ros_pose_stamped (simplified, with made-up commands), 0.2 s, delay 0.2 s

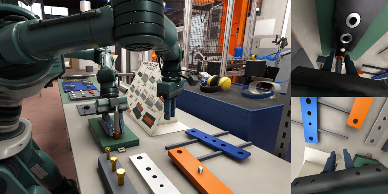R 475 -245 112, 0 0 -100, -86 -50 0, 24. L 305 -171 49, 0 -50 -87, 100 0 0, 32. Base. Camera 127 -758 337, 43 87 -25, 90 -44 1
right_pose: {position: {x: 0.4752, y: -0.2449, z: 0.1120}, orientation: {x: -0.867, y: 0.499, z: -0.001, w: 0.001}}
right_gripper: {position: 0.0237}
left_pose: {position: {x: 0.3048, y: -0.1706, z: 0.0490}, orientation: {x: 0.683, y: 0.683, z: -0.181, w: 0.184}}
left_gripper: {position: 0.0320}
base: {forward: 0.0000, left: 0.0000, turn_left: 0.000}

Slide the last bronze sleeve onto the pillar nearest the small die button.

right_pose: {position: {x: 0.4752, y: -0.2449, z: 0.1121}, orientation: {x: -0.867, y: 0.499, z: -0.001, w: 0.001}}
left_pose: {position: {x: 0.3049, y: -0.1708, z: 0.0535}, orientation: {x: 0.683, y: 0.683, z: -0.181, w: 0.183}}
left_gripper: {position: 0.0389}
